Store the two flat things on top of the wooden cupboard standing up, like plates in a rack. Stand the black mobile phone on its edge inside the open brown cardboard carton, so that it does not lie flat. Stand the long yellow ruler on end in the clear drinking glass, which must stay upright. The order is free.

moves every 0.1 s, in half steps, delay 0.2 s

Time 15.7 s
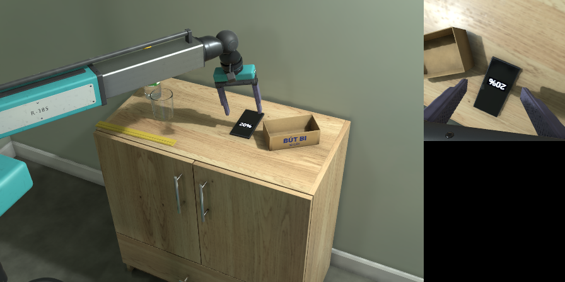C539 R519768619517598505404515522099e490702599

R512512521514522515500
R508508513510514510500
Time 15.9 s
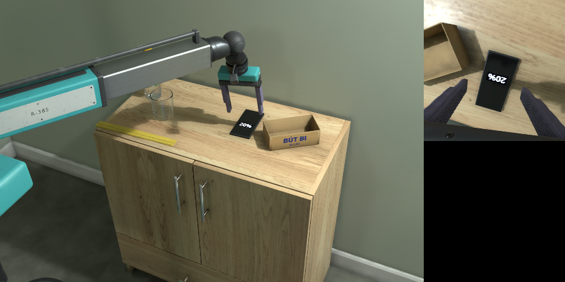C539 R520770623510599511407506535099e498703599

hold
R500502500
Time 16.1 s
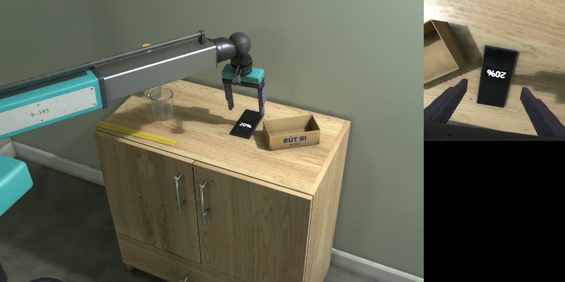C539 R521771625507599514409500541099e501704599

hold
hold
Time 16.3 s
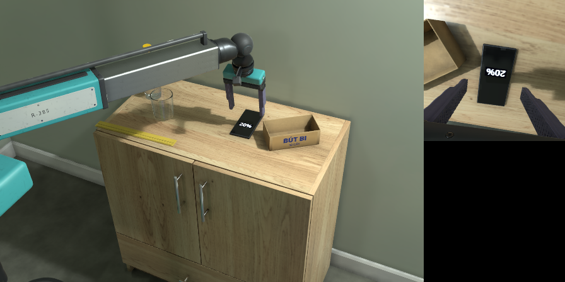C539 R521771625507599514409500541099e501704599

R502530501
R502556504
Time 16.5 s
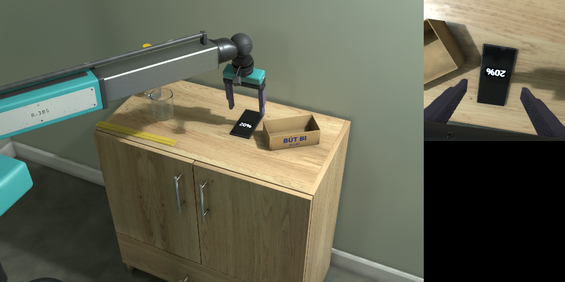C539 R521771625507599514409500541099e501704599

R504564505
R502554504
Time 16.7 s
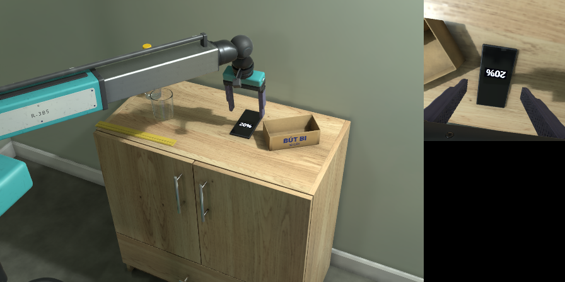C539 R521775625507599514409500541099e501706599

R502542501
R500530500
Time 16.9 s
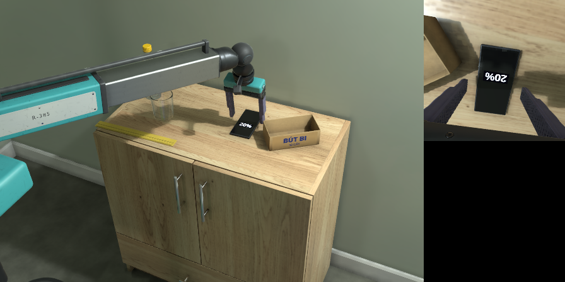C539 R522781626507599514409500541099e501712600

R501516498
hold
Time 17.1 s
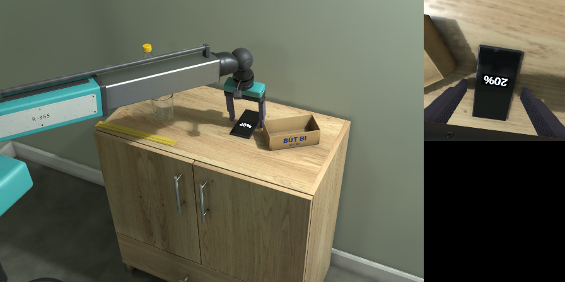C539 R522785626507599514409500541099e501716600

hold
R501502498500500500460
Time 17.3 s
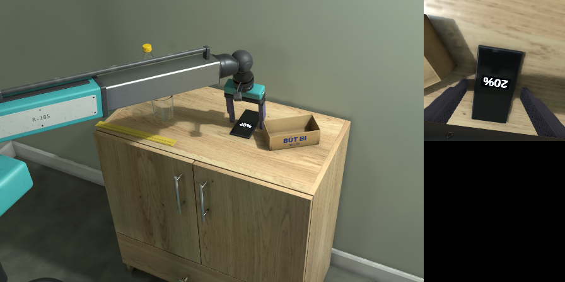C539 R522786626507599514409500541099e501718600

R501502498500500500460
R501502498500500500460
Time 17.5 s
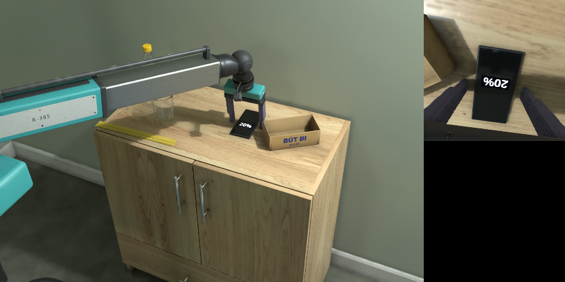C539 R522786626507599514409500541099e501718600

R500500497500500500460
R500500497500500500460
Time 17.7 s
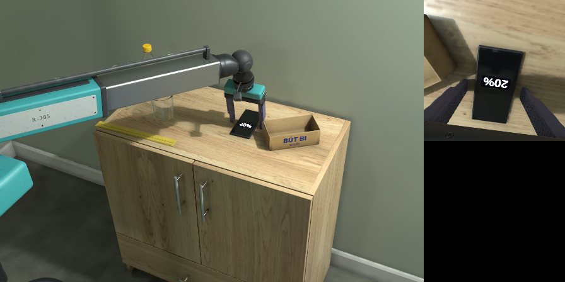C539 R522786626507599514409500541086e501718600

R501500498500500500490
R501500498500500500490
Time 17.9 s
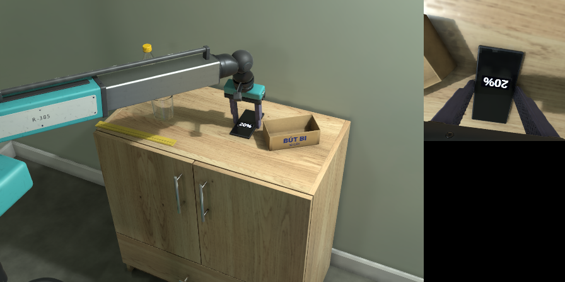C539 R522786626507599514409500541072e501718600

R501500498499500502490
hold
